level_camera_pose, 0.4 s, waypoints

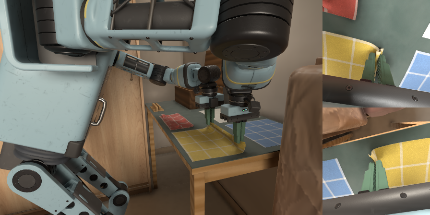R 246 255 527, 3 100 1, -97 3 -24, 2. L 200 256 712, 3 100 1, 97 -3 23, 8. Base. Camera 1073, -1 24 97, 100 6 0
R561564382503600501403503476002 L550564428503600501597497523008 B500500500

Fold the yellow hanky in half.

R555559380510599502403510476000 L544559427509600502597490523006
